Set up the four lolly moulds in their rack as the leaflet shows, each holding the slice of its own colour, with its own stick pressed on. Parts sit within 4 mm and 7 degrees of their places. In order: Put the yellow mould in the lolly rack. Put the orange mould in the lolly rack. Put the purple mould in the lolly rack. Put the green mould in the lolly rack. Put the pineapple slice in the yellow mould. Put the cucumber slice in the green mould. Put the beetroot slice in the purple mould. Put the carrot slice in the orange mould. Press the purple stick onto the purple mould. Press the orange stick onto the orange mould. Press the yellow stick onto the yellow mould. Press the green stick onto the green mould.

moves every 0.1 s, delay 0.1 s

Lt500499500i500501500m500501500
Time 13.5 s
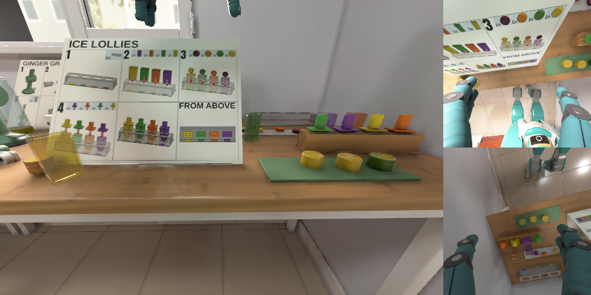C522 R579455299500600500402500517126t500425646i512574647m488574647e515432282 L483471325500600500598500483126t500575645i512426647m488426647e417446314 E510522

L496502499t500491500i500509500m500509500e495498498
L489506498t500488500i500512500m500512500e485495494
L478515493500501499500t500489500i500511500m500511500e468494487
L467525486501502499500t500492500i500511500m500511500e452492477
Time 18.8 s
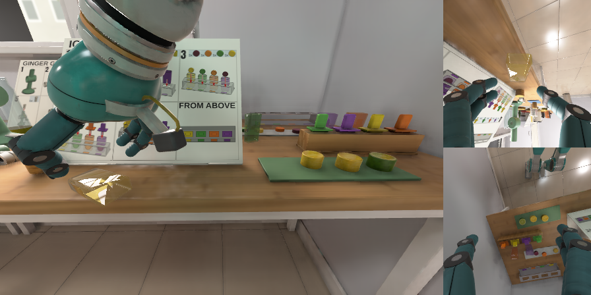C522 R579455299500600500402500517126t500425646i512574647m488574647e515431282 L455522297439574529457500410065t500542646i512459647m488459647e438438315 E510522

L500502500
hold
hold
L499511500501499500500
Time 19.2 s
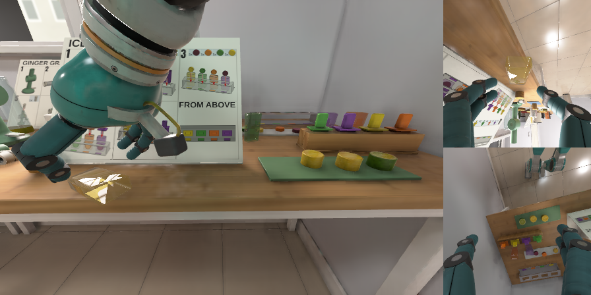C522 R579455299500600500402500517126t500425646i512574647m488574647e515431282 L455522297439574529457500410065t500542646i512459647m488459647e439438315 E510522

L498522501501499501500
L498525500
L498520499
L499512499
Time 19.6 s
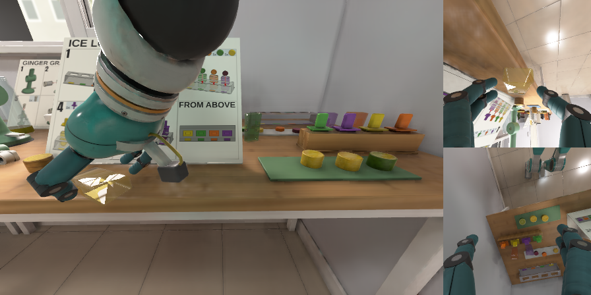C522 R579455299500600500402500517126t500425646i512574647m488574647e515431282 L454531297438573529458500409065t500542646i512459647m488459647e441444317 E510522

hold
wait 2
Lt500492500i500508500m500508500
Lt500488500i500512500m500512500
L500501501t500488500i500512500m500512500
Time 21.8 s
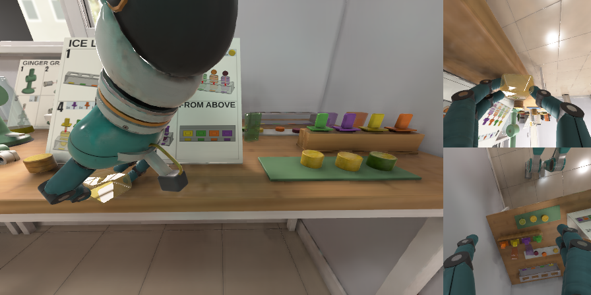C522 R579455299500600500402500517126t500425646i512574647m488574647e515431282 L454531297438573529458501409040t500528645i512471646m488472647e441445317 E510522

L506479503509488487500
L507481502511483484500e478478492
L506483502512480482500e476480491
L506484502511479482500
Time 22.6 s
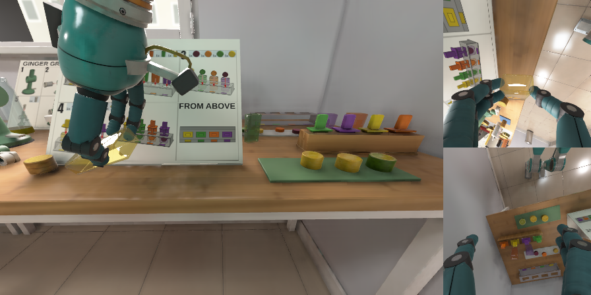C522 R579455299500600500402500517126t500425646i512574647m488574647e515432282 L459517299460588525512533406040t500528645i512471646m488472647e421432310 E510522

L505488503503476484500e474488485
L505489503502474485500e472497488
L505492504500474486500e475501489
L505494504499474488500e478503490
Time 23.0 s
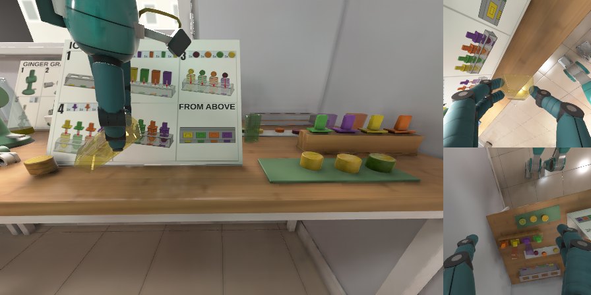C522 R579455299500600500402500517126t500425646i512574647m488574647e515432281 L461512300474595518553530420040t500528645i512471646m488472647e410426304 E510522

L506493504498473488500e481502491
L505495503496472490500e484503493
L505496503495473491500
L505498503494473493500
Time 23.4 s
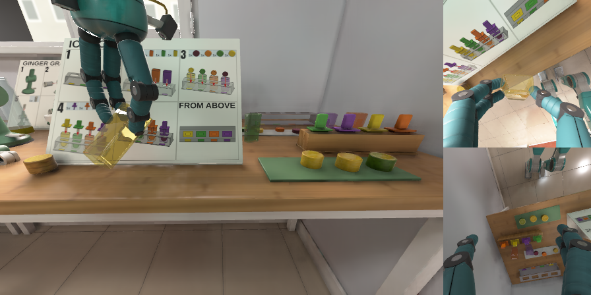C522 R579455299500600500402500517126t500425646i512574647m488574647e515431282 L464509301486599507584516448040t500528645i512471646m488472647e402427300 E510522

L506497504494473494500
L506498504494475495500
L504499503494478497500
L502499502495484499500e499499499
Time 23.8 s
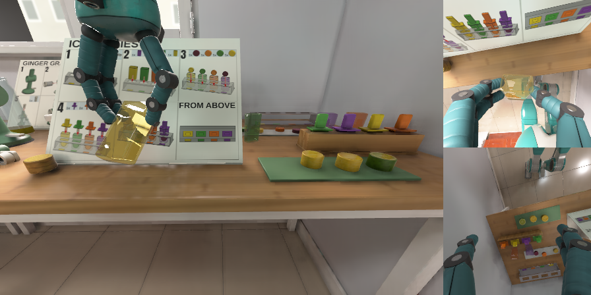C522 R579455299500600500402500517126t500425646i512574647m488574647e515432282 L467508302495600494599504484040t500528645i512471646m488472647e398429299 E510522

L502500502497491499500
L501500501499496499500
hold
hold
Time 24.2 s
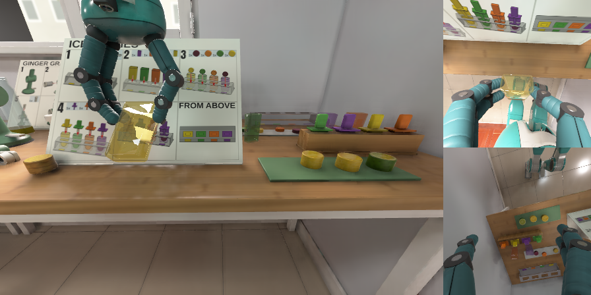C522 R579455299500600500402500517126t500425646i512574647m488574647e515432282 L468508303498599488600502500040t500528645i512471646m488472647e397429299 E510522

hold
R500499500 L500499500
R500493499e500494499 L500493499e496511505
R500484499501500500500e500484497 L500484499e492518508
R500477499e500476495 L500477500e493514507
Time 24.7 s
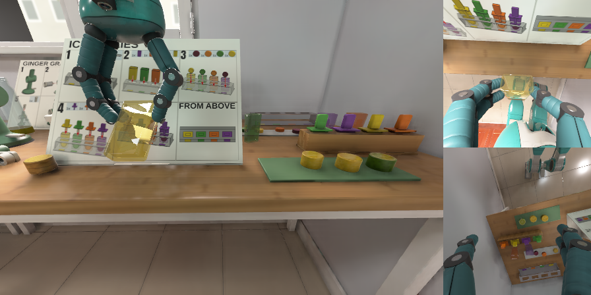C522 R578455298500600500402500517126t500425646i512574647m488574647e515432281 L467508303498599488600502500040t500528645i512471646m488472647e396432299 E510522

R500475499e500475494 L500475500501500500500e496509505
R500476500e501477495 L500476500e498508503
R500482501e501481496 L500482500499500500500e499511503
R500493502499500500500e500490499 Le501519504
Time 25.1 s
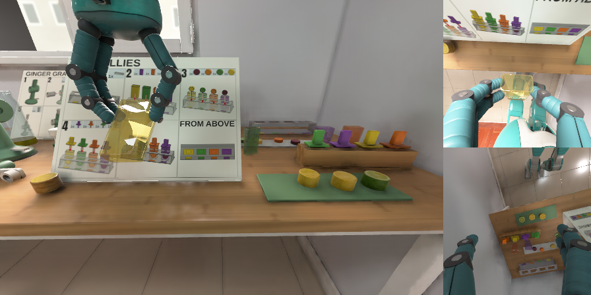C522 R578454297500600501402500517126t500425646i512574647m488574647e515431278 L467507301498599490600502500040t500528645i512471646m488472647e394447300 E510522

R500501502 L500501500e502520504
Le501512502
hold
L501497500500500500500
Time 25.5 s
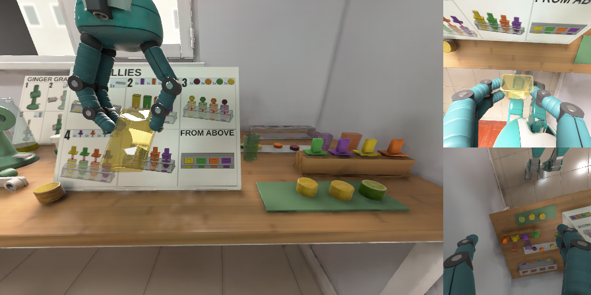C522 R578458297500600499402500517126t500425646i512574647m488574647e515434277 L467510301498599488600502500040t500528645i512471646m488472647e394458300 E510522

hold
R500499495500501500500 L498496499
R499497486501503500500e492490490 L495488498
R498494470503505499500e485481480 L487481493501500500500
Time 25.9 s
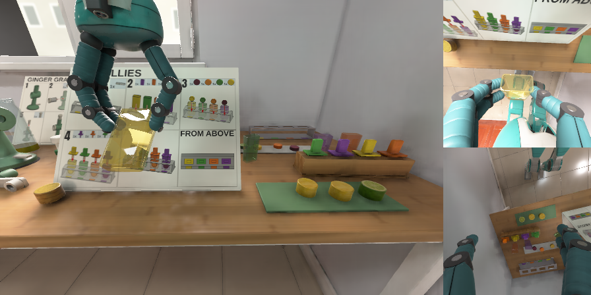C522 R578457296500600500402500518126t500425646i512574647m488574647e515434277 L467510300498599487600502500040t500528645i512471646m488472647e394458300 E510522

R498491451504508498500e481480477 L474476484
R497489438505511498500e482484478 L463475477501501499500
R495490434505512498500e484485478 L458477473
R495493434504511498500e487489481 L459483473499500501500
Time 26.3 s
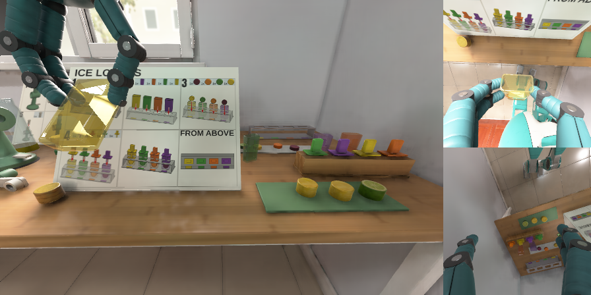C522 R577454278502600506404500529126t500425646i512574647m488574647e508425268 L457500295499599489600501500040t500528645i512471646m488472647e384451291 E510522

R496491434504511498500e497492492 L464485476499499501500
R497492434504512498500e509496505 L472492480
R497491436504512498500e516490507 L482496487
R497491440504511498500e520483503 L490499494
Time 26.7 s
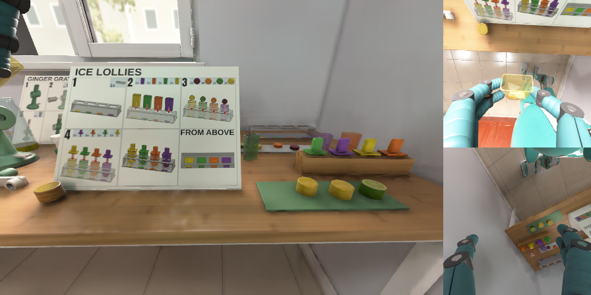C522 R576450249507599514411500545126t500425646i512574647m488574647e507421264 L442494284499599489600501501040t500528645i512471646m488472647e371444272 E510522

R497492445503510498500e522479500 L496500498499500501500
R498494457502508499500e520481498
R498495471501506499500e512485495
R499497484
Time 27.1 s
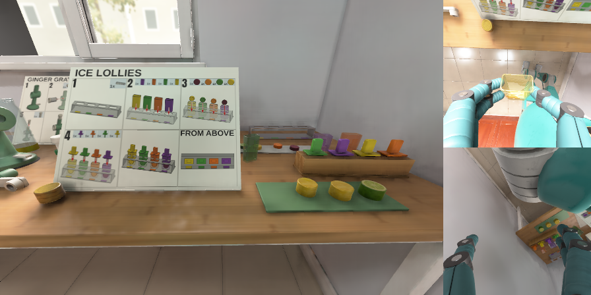C522 R575447227512597519418499557126t500425646i512574647m488574647e515413263 L439494282498599488600502501040t500528645i512471646m488472647e369443268 E510522

R499498493
R500500498
hold
hold
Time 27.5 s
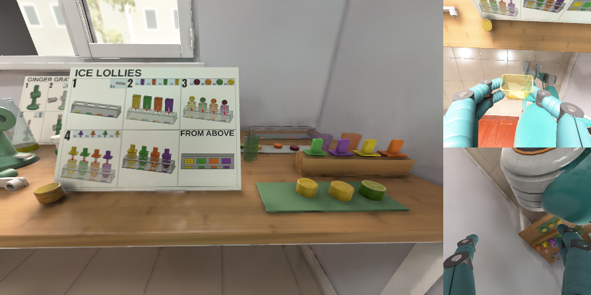C522 R574447222513597519419499559126t500425646i512574647m488574647e516411262 L439494282498599488600502501040t500528645i512471646m488472647e369443268 E510522

B501500498
B503499491
B506499480
B510498469
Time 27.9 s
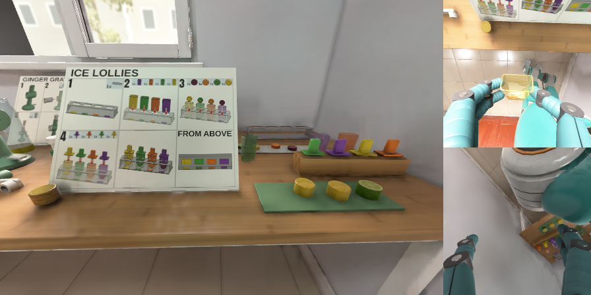C522 R574447222513597519419499559126t500425646i512574647m488574647e516411262 L439494282498599488600502501040t500528645i512471646m488472647e369443267 E510522

B513497460
B516497451
B518496443
B521495435
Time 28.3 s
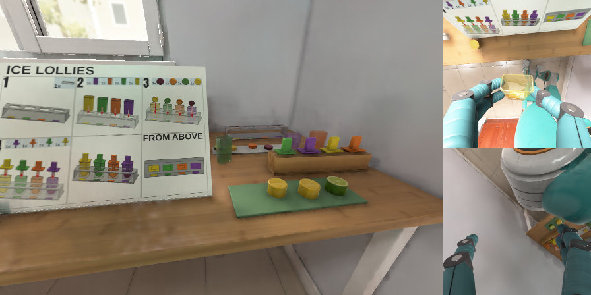C522 R574447222513597519419499559126t500425646i512574647m488574647e514411262 L439494282498599488600502501040t500528645i512471646m488472647e367443265 E510522

B523495429
B524495426
B525494421
B525494421
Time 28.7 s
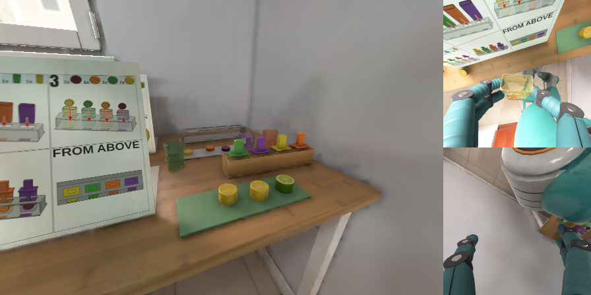C522 R574447222513597519419499559126t500425646i512574647m488574647e514411261 L439494282498599488600502501040t500528645i512471646m488472647e367443264 E510522

B525493419
B525493420
B524494423
B523495427
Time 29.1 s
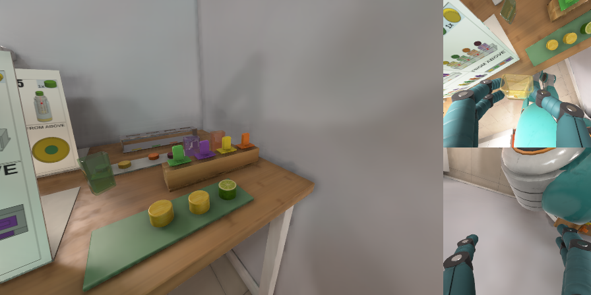C522 R574447222513597519419499559126t500425646i512574647m488574647e514411261 L439494282498599488600502501040t500528645i512471646m488472647e367443264 E510522

Lt500477493m500520494 B522495431
B521496436
B518496444
B515497452
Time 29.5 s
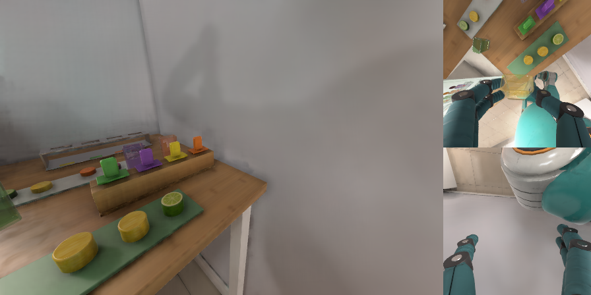C522 R574447222513597519419499559126t500425646i512574647m488574647e514411261 L439494282498599488600502501040t500528645i512471646m488472646e367443265 E510522

B512497462
B509498472
B506499482
B503500492
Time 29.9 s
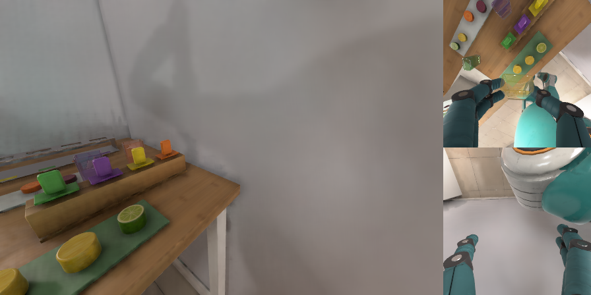C522 R574447222513597519419499559126t500425646i512574647m488574647e515411262 L439494282498599488600502501040t500528645i512471646m488472646e368443267 E510522

hold
hold
hold
hold
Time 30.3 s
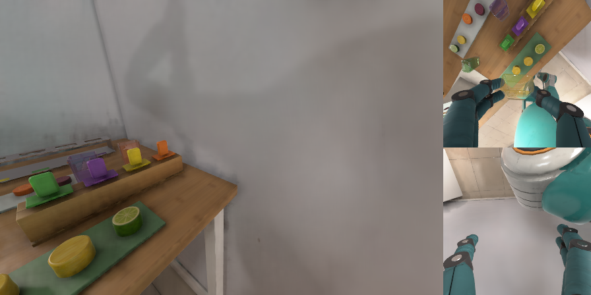C522 R574447222513597519419499559126t500425646i512574647m488574647e516411262 L439494282498599488600502501040t500528645i512471646m488472646e369443269 E510522

hold
E507500
E529501
E561503
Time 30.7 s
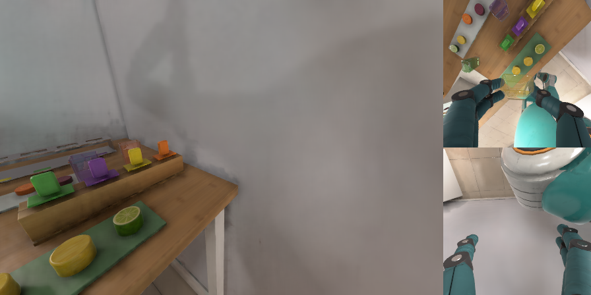C522 R574447221513597518420499560126t500425646i512574647m488574647e517411262 L440494283498599488600502499040t500528645i512471646m488472646e370443270 E511522

E594505
E614506
E619506
E604506
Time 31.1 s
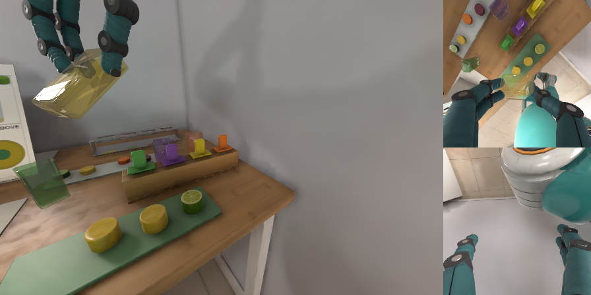C523 R566446193519597512449499586126t500425646i512574647m488574647e528410252 L465494301493599490592502462040t500528645i512471646m488472646e395443315 E533523

E573504
hold
hold
hold
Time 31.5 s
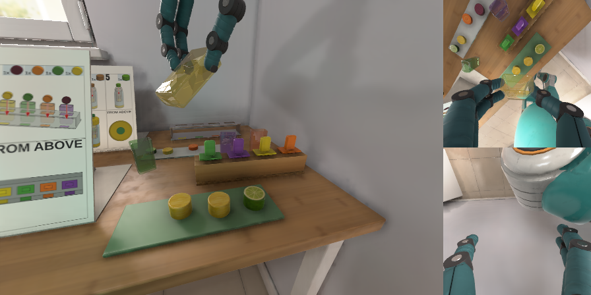C524 R552446173522597506477499597126t500425646i512574647m488574647e534410241 L489493307490599492576502435040t500528645i512471646m488472646e426443342 E551524

hold
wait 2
L500500501
L497499509
L493498520501499500500
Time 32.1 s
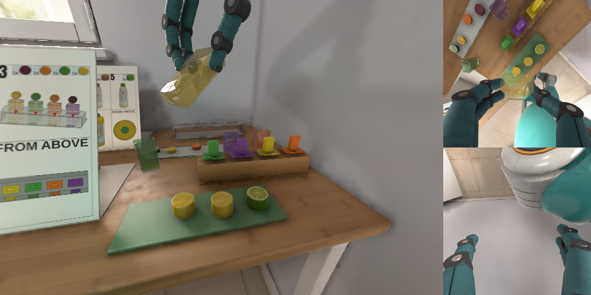C524 R552446173522597506478499598126t500425646i512574647m488574647e534410241 L489493308490599492575502434040t500528645i512471646m488472646e427443343 E552524

L490498536505496499500
L487501549509492497500
L485505555513488496500
L484509555517485495500
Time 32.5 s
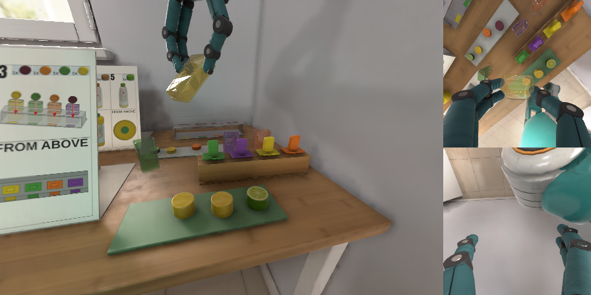C524 R552446173522597506478499598126t500425646i512574647m488574647e534410241 L485493325493600500581505441040t500528645i512471646m488472646e416440336 E552524

L482513556520483495500
L479516555521482495500e478491477
L479517554522481494500e483493480
L481518551522480493500e490494486
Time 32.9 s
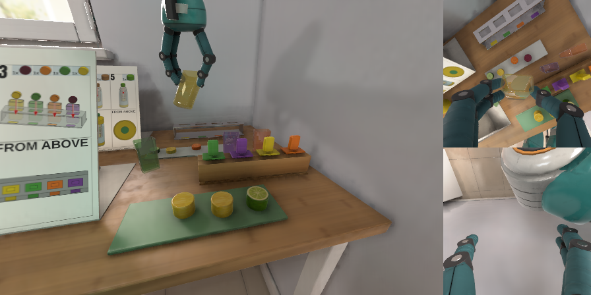C524 R552446173522597506478499598126t500425646i512574647m488574647e534410241 L476499349497596527593513467040t500528645i512471646m488472646e405435326 E552524

L482520550522480494500e497495494
L481522551522481494500e502498502
L481522552520482494500e506502507
L481521552519483495500e509506511
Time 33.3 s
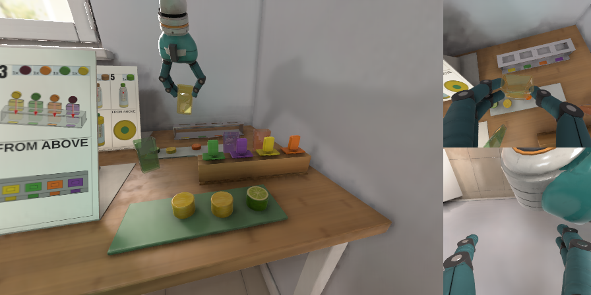C524 R551446173522597506478499598126t500425646i512574647m488574647e534410241 L467508372493584554599510498040t500528645i512471646m488472646e403434323 E552524

L481522549516486496500e510509514
L483518546513489496500
L486517537509493497500
L491517524504496499500
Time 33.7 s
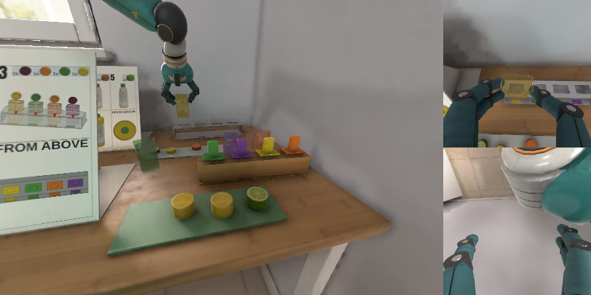C524 R552446173522597506478499598126t500425646i512574647m488574647e534410241 L459516393485572568598503519040t500528645i512471646m488472646e407437328 E552524

L496513512
L499512504
L500509500
L501506499
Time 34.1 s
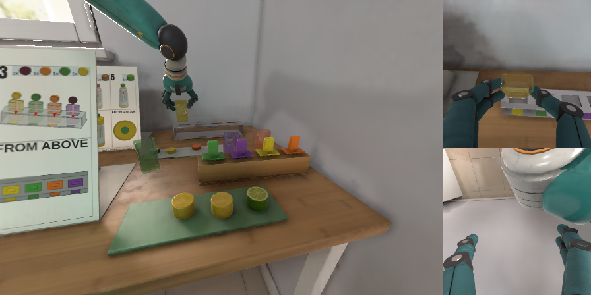C524 R552446173522597506478499598126t500425646i512574647m488574647e534410241 L457521397484571569598502521040t500528645i512471646m488472646e409439331 E552524

hold
L501501500
hold
L500500500
hold
